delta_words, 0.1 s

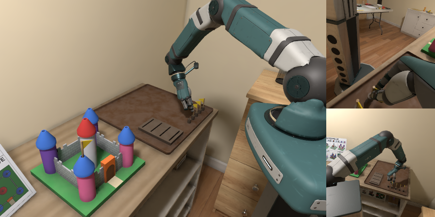R 172 496 857, 50 87 3, -16 12 -98, 0, tips 15 38 125, 16 54 126, 6 43 74. Base. Camera 557, 4 51 86, 100 -9 0

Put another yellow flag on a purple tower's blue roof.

R up 3 tipaway 0 open 1t500503500i501495499m500500500 B500500500
